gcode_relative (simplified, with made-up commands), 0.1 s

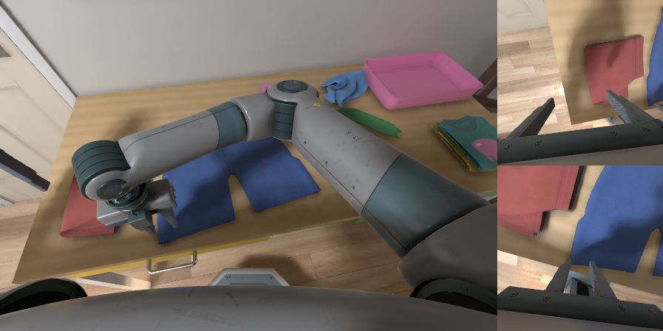R 292 214 826, 0 0 -100, 33 -94 0, 44. L 351 554 899, -3 -8 -100, 17 -98 8, 128. Base. Head 0 57. Camera 123 4 1359, 54 0 -84, 0 -100 0

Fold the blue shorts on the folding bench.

T2 G91 G1 X0.5 Y-3.9 Z-6.8 A-0.7 B0.2 C1.2 S128.0
